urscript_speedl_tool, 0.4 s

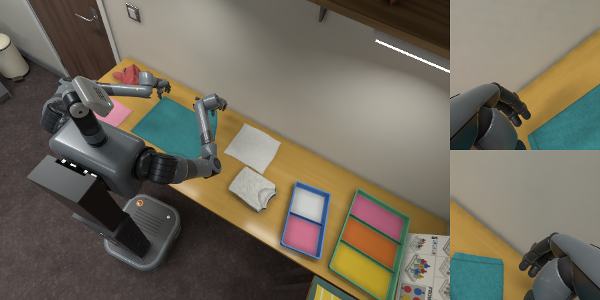R 83 1191 957, 0 100 0, 48 0 88, 46, tips 17 14 124, 26 76 125, 6 77 125, -15 76 121. L -237 1206 1070, -1 100 -1, -48 -1 -88, 49, tips 17 -13 124, 26 -79 125, 6 -78 125, -15 -78 121. Base. Camera 2115, 10 86 50, 99 -11 0

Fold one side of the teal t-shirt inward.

speedl(in_tool([0.082, 0.077, 0.084, 0.00, 0.00, 0.00]), a=5) # right
rq_move(160) # right
set_thumb([0.000, 0.013, 0.000]) # right
set_index([-0.001, -0.006, 0.000]) # right
set_middle([0.000, -0.005, 0.000]) # right
set_ring([0.001, -0.007, 0.000]) # right
speedl(in_tool([-0.045, -0.032, 0.060, 0.01, 0.00, 0.02]), a=5) # left
rq_move(158) # left
set_thumb([0.000, -0.011, 0.000]) # left
set_index([-0.001, 0.010, 0.000]) # left
set_middle([0.000, 0.011, 0.000]) # left
set_ring([0.001, 0.008, 0.000]) # left
set_base([0.000, 0.000, 0.000])
